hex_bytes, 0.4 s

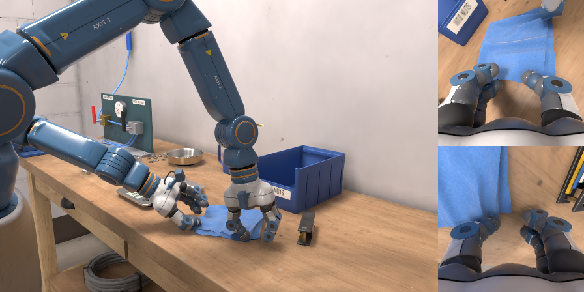R 78 355 719, 20 98 -7, 92 -21 -33, 29, tips 0 -27 116, 15 25 118, -15 26 118. L -59 354 817, 81 57 12, -11 35 -93, 30, tips 0 27 115, 15 -25 118, -15 -25 117. Camera 385, 0 23 97, 100 0 0

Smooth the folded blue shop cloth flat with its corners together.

7FF805801800800800BB980080080080080080080080080085080F837800800800BC3800800800800800800800800800
